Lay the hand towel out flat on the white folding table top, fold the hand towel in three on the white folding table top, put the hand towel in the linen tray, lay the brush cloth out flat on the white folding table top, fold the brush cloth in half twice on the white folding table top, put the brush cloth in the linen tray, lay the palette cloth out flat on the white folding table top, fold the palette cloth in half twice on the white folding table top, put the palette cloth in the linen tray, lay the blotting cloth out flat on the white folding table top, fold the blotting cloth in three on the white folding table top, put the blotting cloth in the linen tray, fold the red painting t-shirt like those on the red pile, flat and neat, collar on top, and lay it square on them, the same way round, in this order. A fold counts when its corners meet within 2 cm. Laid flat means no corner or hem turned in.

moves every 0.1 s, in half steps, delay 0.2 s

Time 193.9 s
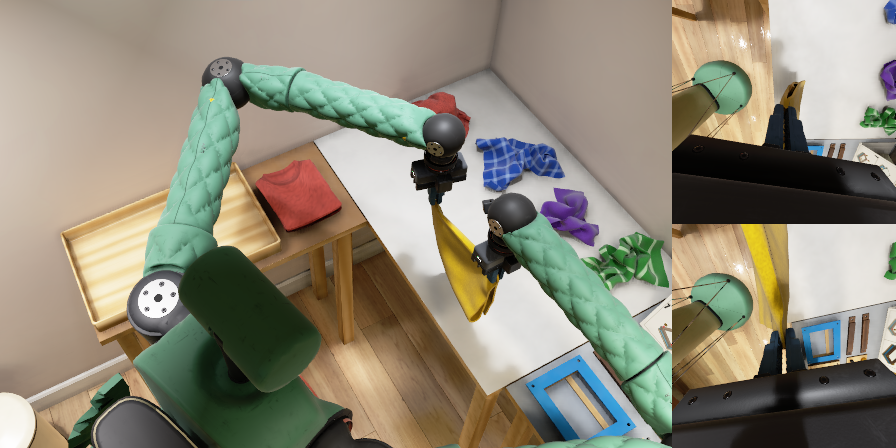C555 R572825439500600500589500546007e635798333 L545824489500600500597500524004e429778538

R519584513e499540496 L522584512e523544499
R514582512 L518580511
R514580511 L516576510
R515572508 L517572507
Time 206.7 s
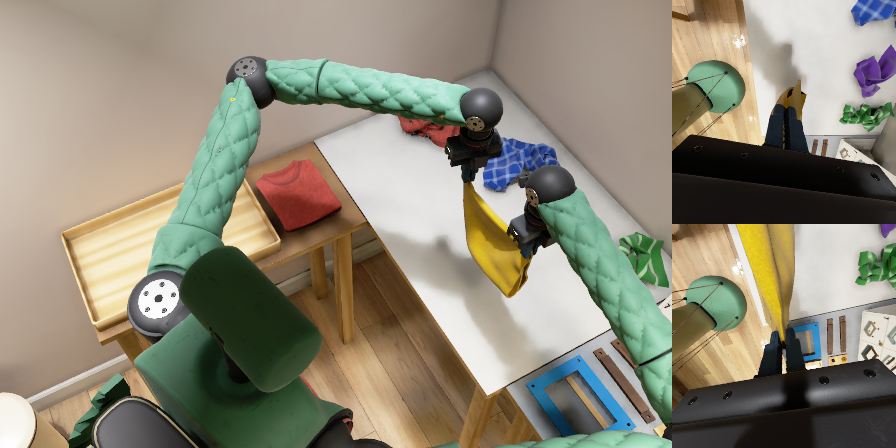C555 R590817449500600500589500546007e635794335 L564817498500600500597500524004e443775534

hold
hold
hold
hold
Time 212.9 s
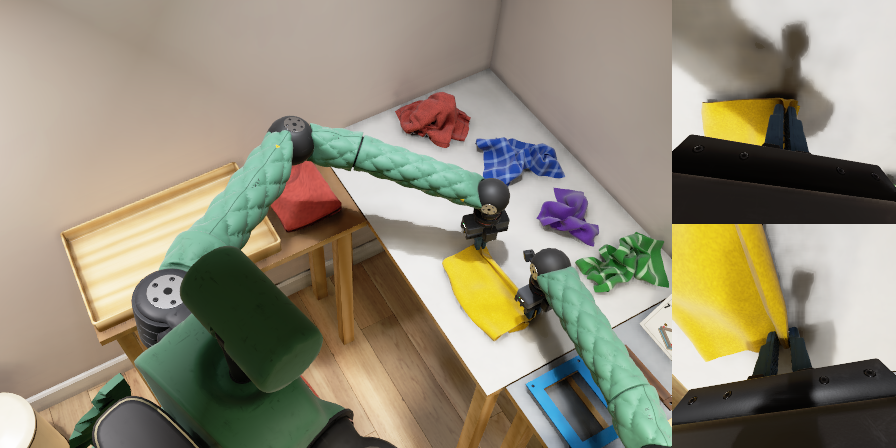C555 R609903458500600500589500546016e631828334 L582901508500600500597500524004e460816529

R499482502
R498484501
hold
hold
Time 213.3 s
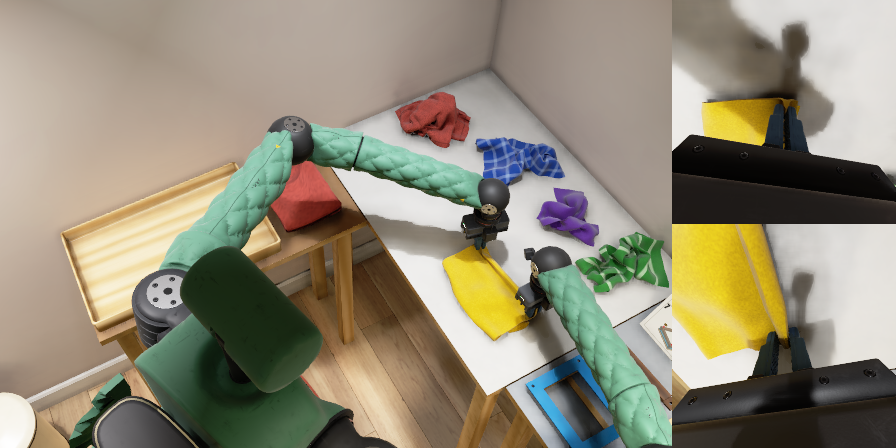C555 R609901459500600500589500546016e631827335 L582901508500600500597500524004e460816529

hold
R498496501500500500492
R498494501500500500492
R498492501500500500492
R500494500
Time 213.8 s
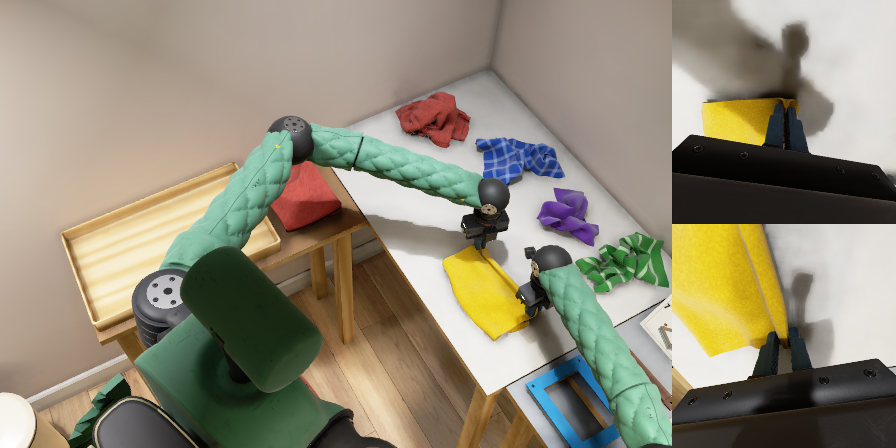C555 R610900459500600500589500546016e631827335 L582901508500600500597500524004e460816529

R500496500
R498496501
hold
hold
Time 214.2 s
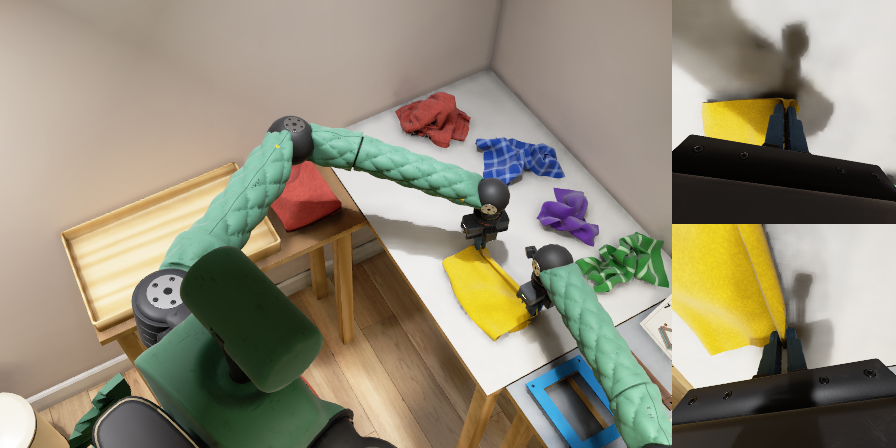C555 R610899459500600500589500546009e631827335 L582901508500600500597500524004e460816529

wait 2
R491478497 L493478498
R485460492e504486507 L488460495
R480450489 L483448493
R478450490 L483446491
R478446490 L483440491
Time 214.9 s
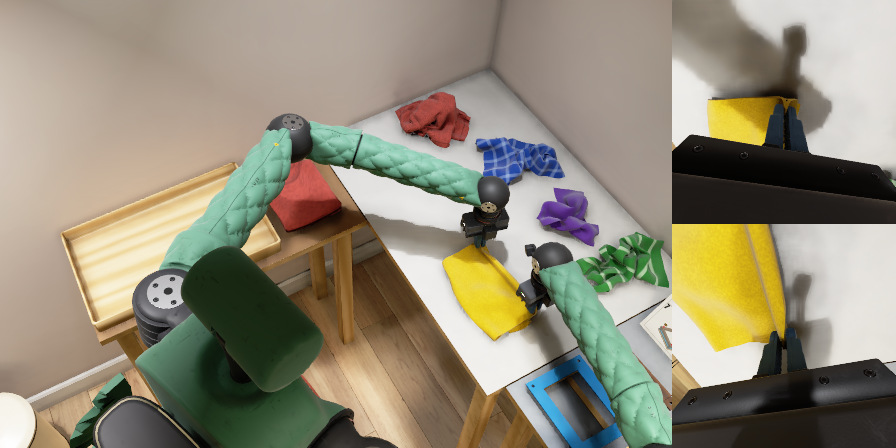C555 R609896458500600500589500546009e632825334 L582898508500600500597499524004e459814530

R478440490 L478436488
R478430488 L476426489
R473420487e504470505 L473416485
R471414488 L470410484
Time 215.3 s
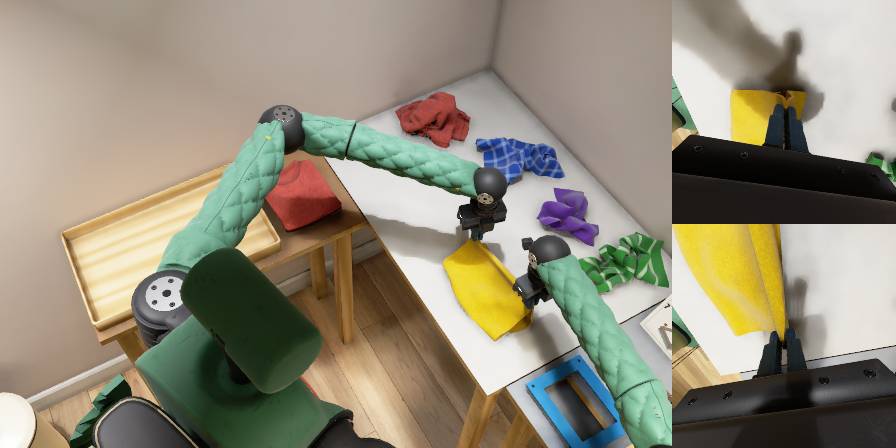C555 R605885456500600500589500546009e633821332 L578886506501600500597499524004e455809532

R471408488 L471408486
R469408486 L471408486
R471406488 L473404485
R469406488e503462511 L471404486
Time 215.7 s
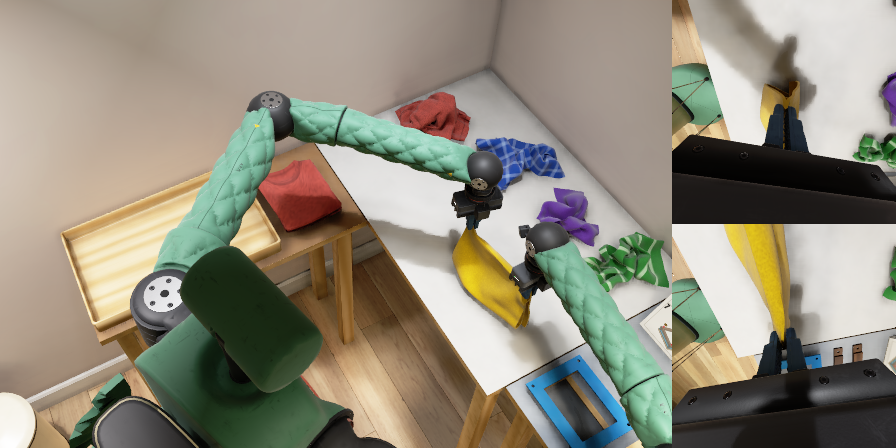C555 R599867453500600500589500546009e634814331 L572868503501600500597499524004e450800534

R469406486 L469406486
R468406485 L471406486
R468406485 L471406488e489456499
R469410486e501464516 L471406486e501476498
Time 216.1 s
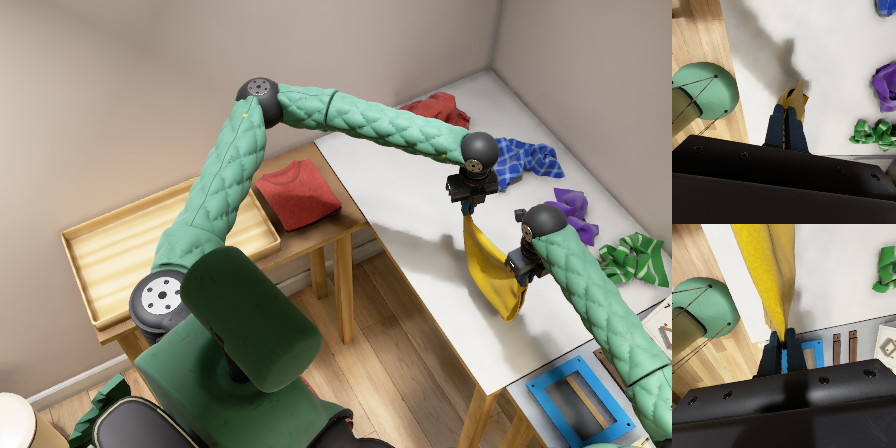C555 R593848451500600500589500546009e635805332 L567848500501600500597499523004e445790535

R469406486 L468400485e489460499
R468406485 L466404485
R470416484 L467414489
R480442489 L479442492
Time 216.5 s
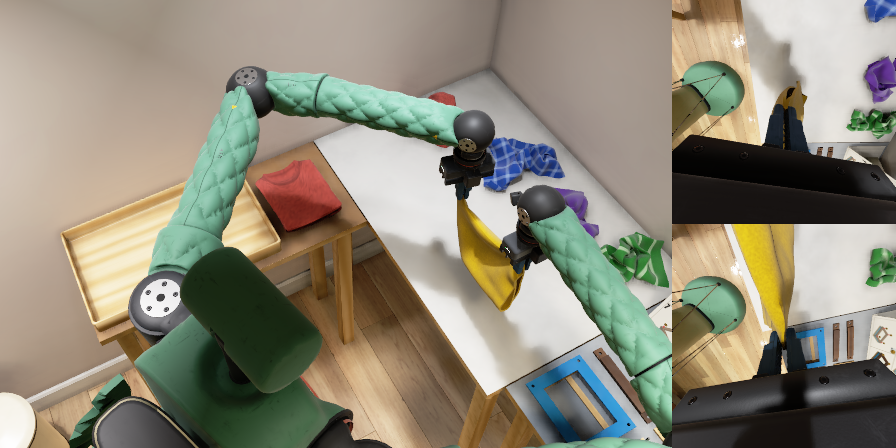C555 R588828448500600500589500546009e635796333 L561828497501600500597499523004e441781536

R491478497
hold
hold
hold
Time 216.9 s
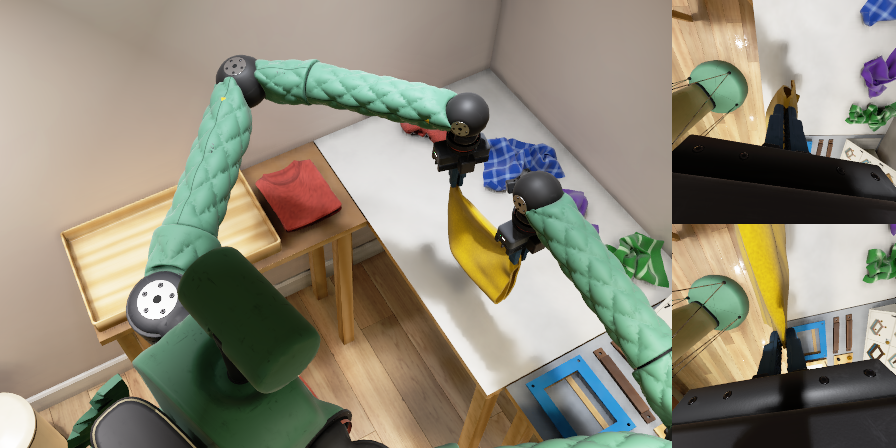C555 R583817445500600500589500546009e635791334 L557816495501600500597499524004e438775536

hold
L493494498
R493494498 L493492496
hold
